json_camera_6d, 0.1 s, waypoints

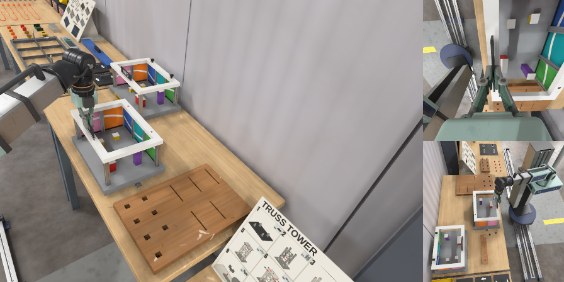R -435 -62 991, -15 77 61, 78 -29 56, 3. Base. Camera 805, 15 -78 -61
{"arm": {"position": [-0.435, -0.062, 0.991], "rotation": [-0.611, -0.563, 0.557, 0.777, -0.289, 0.560], "gripper": 0.003}, "base": [0.000, 0.000, 0.000]}

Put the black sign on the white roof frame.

{"arm": {"position": [-0.435, -0.051, 0.999], "rotation": [-0.611, -0.562, 0.558, 0.777, -0.293, 0.557], "gripper": 0.000}, "base": [0.000, 0.000, 0.000]}
